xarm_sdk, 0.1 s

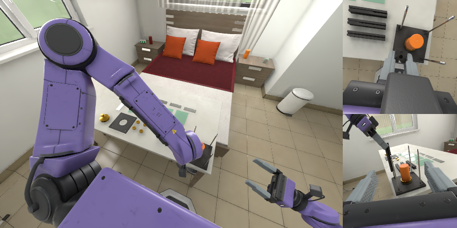R 356 -227 189, 28 96 4, 96 -28 0, 94. L 359 46 211, 50 0 -87, -2 -100 -1, 22. Base. Camera 120 30 695, 58 25 -77, 40 -92 0
right.set_servo_cartesian([355.9, -227.1, 188.9, 1.3, -87.9, -107.4])
right.set_gripper_position(850)
left.set_servo_cartesian([359.1, 46.2, 210.6, -179.5, -29.7, -1.5])
left.set_gripper_position(195)
base.move(0.0, 0.0, 0.0)

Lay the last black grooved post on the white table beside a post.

right.set_servo_cartesian([356.1, -227.6, 188.7, 0.8, -87.9, -106.9])
left.set_servo_cartesian([359.1, 46.1, 213.0, -179.7, -29.9, -1.4])
left.set_gripper_position(1)
base.move(0.2, -0.2, 0.0)
